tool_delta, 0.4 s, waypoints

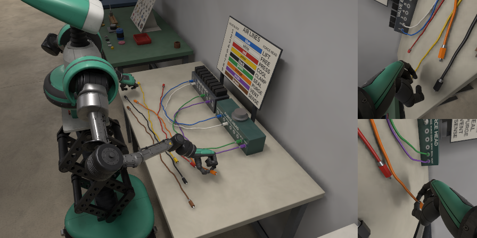R 136 934 840, 43 76 -49, 75 0 66, 0, tips 18 36 106, 19 55 109, 7 45 64, -10 43 57, -21 41 52. L -309 946 1535, -14 87 47, -96 0 -29, 10, tips 17 -29 106, 18 -64 107, 7 -43 74, -10 -40 66, -21 -39 59. Base. Camera 982, 0 61 79, 100 0 0

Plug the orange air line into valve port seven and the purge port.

R491500489500500500501t501504498i501495497m500500500r500500499l500499500 L493499488500500500499t500499499i500499500m500500500r500500500l500500500 B500500501
